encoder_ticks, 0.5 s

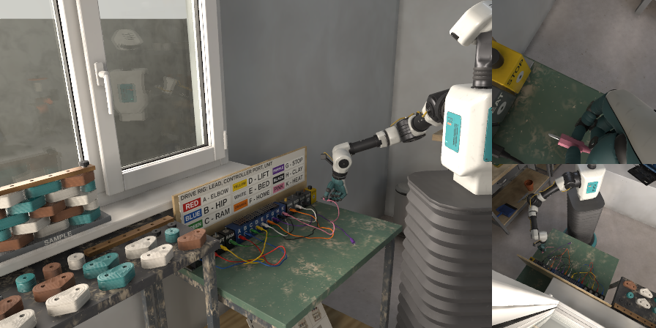R joints -13 64 84 -129 66 -39, 347 -517 55, 55 18 -82, -58 -62 -53, 0, tips 17 35 105, 19 56 107, 7 45 62, -10 43 56, -22 41 51. Torso joints 346. Base. Camera 670 1159 783, 2 -95 -30, -100 -1 -4
1898,2773,3004,585,2802,1608,0,17,35,105,19,56,107,7,45,62,-10,43,56,-22,41,51,346,0,0,2048

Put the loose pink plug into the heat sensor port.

2057,2679,2844,515,2850,1499,0,21,57,92,24,36,93,7,44,63,-10,42,56,-21,41,51,346,0,0,2048
